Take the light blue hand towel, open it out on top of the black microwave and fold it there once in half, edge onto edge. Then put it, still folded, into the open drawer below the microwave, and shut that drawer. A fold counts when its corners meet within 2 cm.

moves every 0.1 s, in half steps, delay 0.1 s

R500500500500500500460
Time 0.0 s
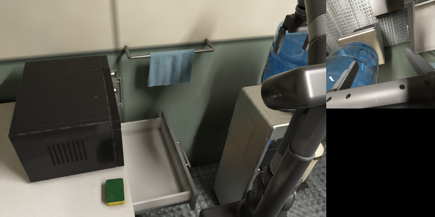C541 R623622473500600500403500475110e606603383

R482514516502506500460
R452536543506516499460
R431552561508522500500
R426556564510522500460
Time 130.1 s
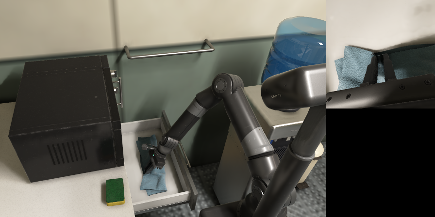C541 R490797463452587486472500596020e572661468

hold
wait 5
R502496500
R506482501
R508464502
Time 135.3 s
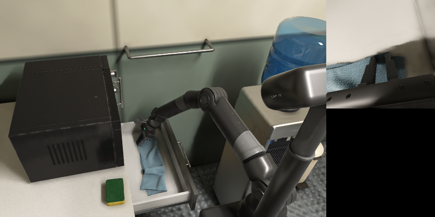C541 R476800513452587488476500597020e560681471

R500500500500500500497
hold
R500500500500500500497
hold
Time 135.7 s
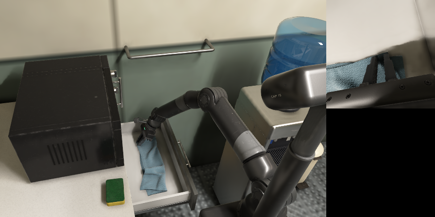C541 R476800513452587488476500597014e560681471

R500500500500500500497
hold
R500500500500500500497
hold
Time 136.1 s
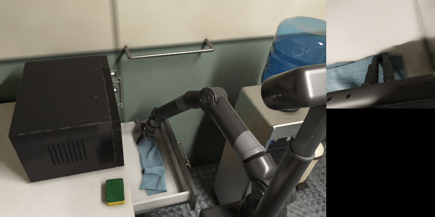C541 R476800513452587488476500597009e560681471

R500500500500500500497
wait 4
R500500500500500500520
hold
hold
hold
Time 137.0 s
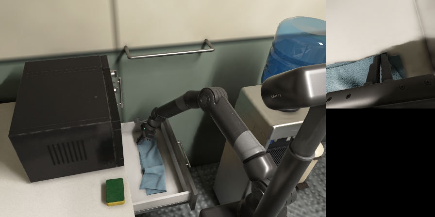C541 R476800513452587488476500597006e561681472

hold
hold
hold
hold
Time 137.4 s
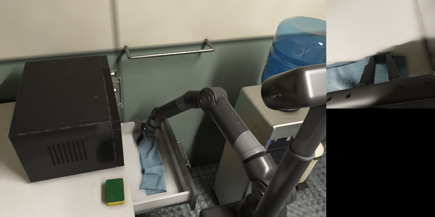C541 R476800513452587488476500597026e561681472

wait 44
R500498500
R500494500
R498488500
R498480500
R494480499
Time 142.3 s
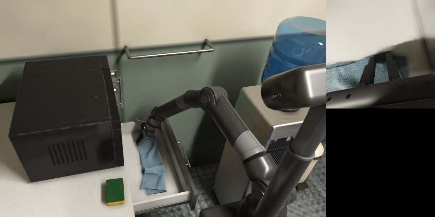C541 R476798513452587488476500597026e561680471

R488488497
R487500495
R492508498
R496514499
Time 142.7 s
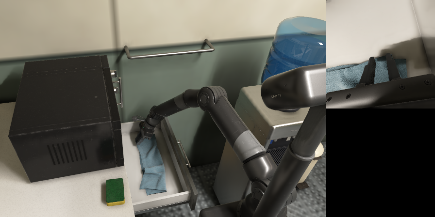C541 R474797512452587488476500597026e559678470

R498518500
R500516498
hold
R500500500
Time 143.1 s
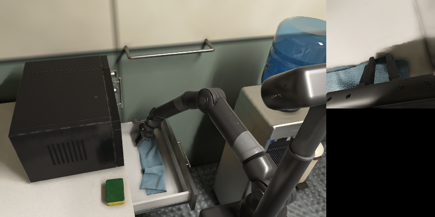C541 R474800512452587488476500597026e559681471

hold
hold
R500500500500500500497
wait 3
R500500500500500500497
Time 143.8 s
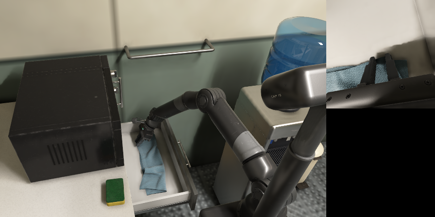C541 R474800512452587488476500597023e559681471

hold
R500500500500500500497
hold
R500500500500500500497
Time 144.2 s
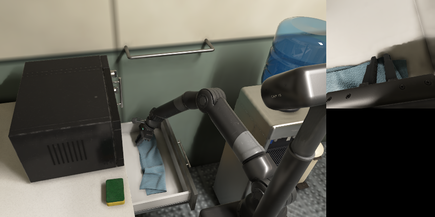C541 R474800512452587488476500597018e559681471

hold
R500500500500500500497
hold
R500500500500500500497
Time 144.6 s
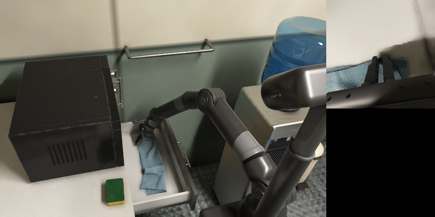C541 R474800512452587488476500597012e559681471

hold
R500498500500500500497
hold
R500500500
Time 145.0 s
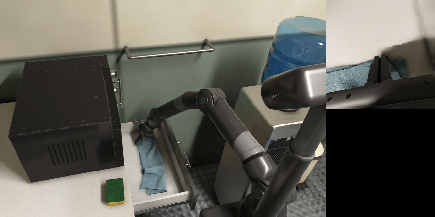C541 R474800512452587488476500597004e559681471

hold
hold
hold
R503480503500502500500
R507462508500504500500
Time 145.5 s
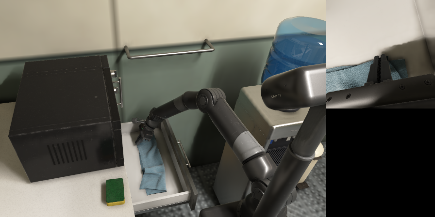C541 R474800512452587488476500597004e559681471

R509454514500504500500e517470498
R510462519500504500500
R511480525
R510500527
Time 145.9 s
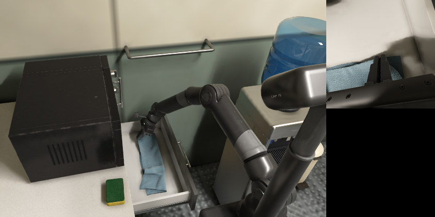C541 R476791516451587490479500598004e561676470

R507522522
R501534513
R499526504
hold
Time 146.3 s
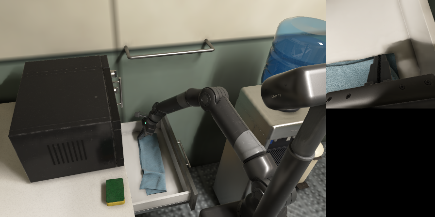C541 R477795519451587489479500598004e562680472

hold
R500502502500500500522
R497506503
R498506502
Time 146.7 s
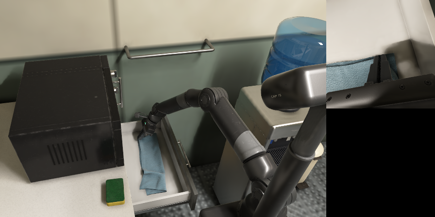C541 R477797520451587490479500598004e561681472

hold
hold
R502496500
R504482499
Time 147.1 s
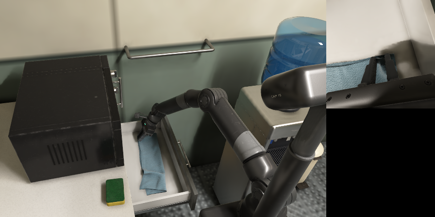C541 R476797520451587490479500598025e561682472

R509464498
R513448497
R518438492
R528430474
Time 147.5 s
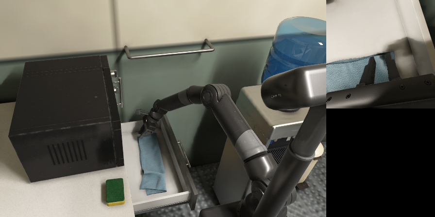C541 R479789519451587490479500598026e563676471

R541426456
R547426445498502500500
R549426437
R549424435
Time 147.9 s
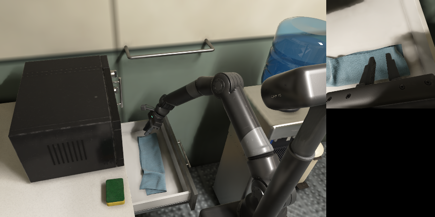C541 R487773510451587490480500598026e571658466

R550424433500500500500
R551424436500502500500
R551424436
R549426435e549426437
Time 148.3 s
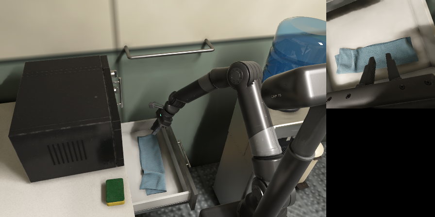C541 R497759497451586491481499598026e581639455

R548426433498500500500e548430431
R549424435498502500500e544432422
R546428439e538438420
R529456461
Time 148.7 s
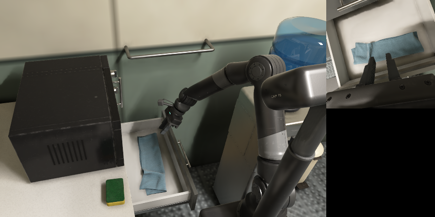C541 R509741482450586492482499598026e591623440

hold
R500500500
hold
hold
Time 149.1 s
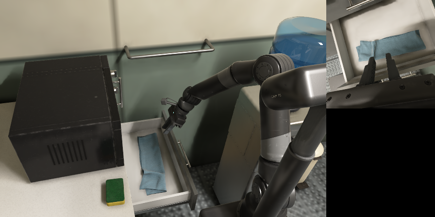C541 R511737479451587491482500598026e594618433

hold
R487532477500504500500
R472566453500510500500
R464580441500512500500
R465578443500512500500
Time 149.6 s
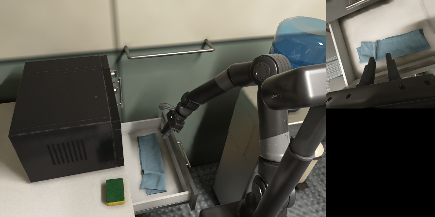C541 R508744474450586493485500599026e592620436

R465578443500510500500
R465580443500510500500
R464580443500512500500
R466578441500512500500
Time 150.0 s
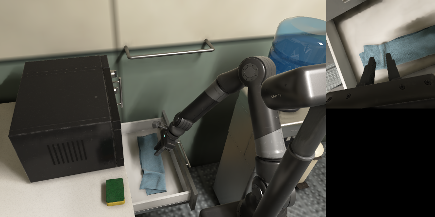C541 R500762462450587496494500600026e585629446

R465578443502512500500
R467580444502510500500e460580559
R467580448500510500500e453586553
R465580455500510500500
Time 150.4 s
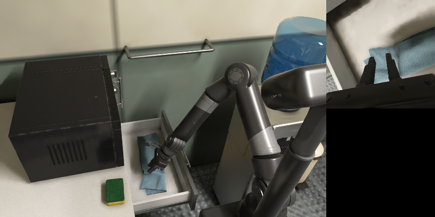C541 R493779449450587501502500600026e578644459

R469582475
R474576490
R482556498
R490534500
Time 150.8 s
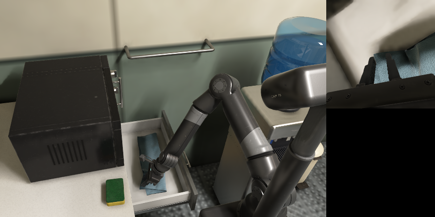C541 R486796443450587503507500600026e568664468

R496514501
hold
R500500500
hold
R500500500500500500497
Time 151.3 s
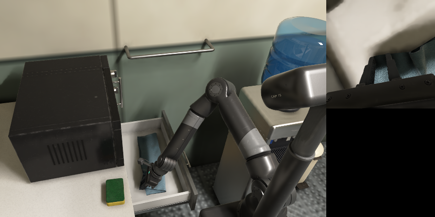C541 R485801443450587503507500600026e567669470

hold
hold
R500502500500500500497
hold
R500500500500500500497
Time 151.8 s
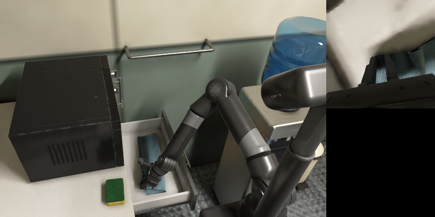C541 R485801443450587504507500600021e567669470

hold
R498500498498500500497
hold
R500500500500500500497
